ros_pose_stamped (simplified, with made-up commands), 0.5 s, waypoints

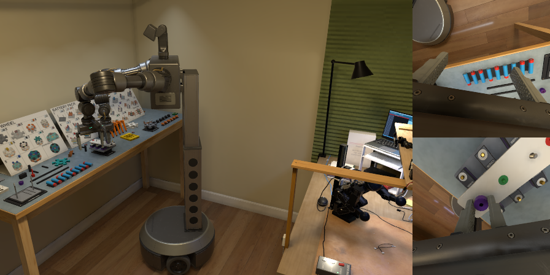R 431 31 95, 0 0 -100, 47 -88 0, 24. L 450 370 203, 0 0 -100, 85 53 0, 110. Base. Camera -3 2101 900, -9 -93 -36, -100 10 0
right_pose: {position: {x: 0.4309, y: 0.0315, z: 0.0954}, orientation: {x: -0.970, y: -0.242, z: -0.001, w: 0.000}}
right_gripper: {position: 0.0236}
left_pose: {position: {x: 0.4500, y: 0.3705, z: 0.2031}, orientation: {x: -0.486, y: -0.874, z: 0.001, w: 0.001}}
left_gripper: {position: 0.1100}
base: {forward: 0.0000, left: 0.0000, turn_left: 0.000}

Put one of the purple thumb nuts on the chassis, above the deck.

right_pose: {position: {x: 0.4306, y: 0.0320, z: 0.0957}, orientation: {x: -0.939, y: 0.345, z: -0.002, w: 0.000}}
right_gripper: {position: 0.0000}
left_pose: {position: {x: 0.4499, y: 0.3704, z: 0.2029}, orientation: {x: -0.485, y: -0.875, z: 0.000, w: 0.002}}
